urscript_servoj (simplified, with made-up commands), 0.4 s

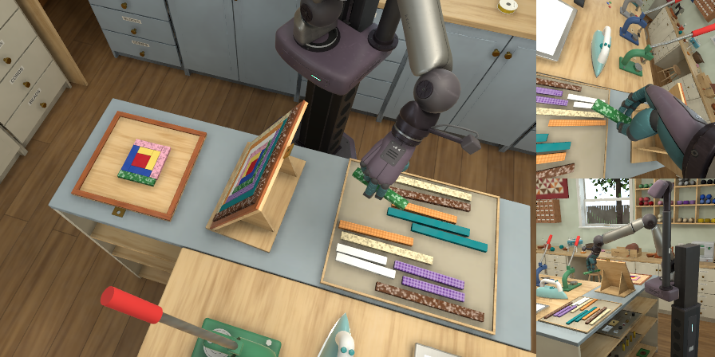R joints -81 28 -27 84 -18 53 65, 380 448 1137, -8 0 -100, 100 4 -8, 17, tips 15 31 125, 24 62 126, 6 63 125, -10 43 56, -22 42 51. Torso joints 745. Base. Camera 819 525 1894, -33 -31 -89, -70 72 1
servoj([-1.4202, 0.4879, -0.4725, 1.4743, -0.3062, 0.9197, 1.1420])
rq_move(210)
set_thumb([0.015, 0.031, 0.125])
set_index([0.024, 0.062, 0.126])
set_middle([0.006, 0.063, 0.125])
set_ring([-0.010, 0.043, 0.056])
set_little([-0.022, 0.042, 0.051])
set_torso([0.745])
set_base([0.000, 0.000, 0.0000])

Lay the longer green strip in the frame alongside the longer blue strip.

servoj([-1.2905, 0.3412, -0.5640, 1.4342, -0.2728, 1.1683, 1.1221])
rq_move(250)
set_thumb([0.018, 0.043, 0.122])
set_index([0.023, 0.056, 0.124])
set_middle([0.006, 0.058, 0.123])
set_little([-0.021, 0.041, 0.052])
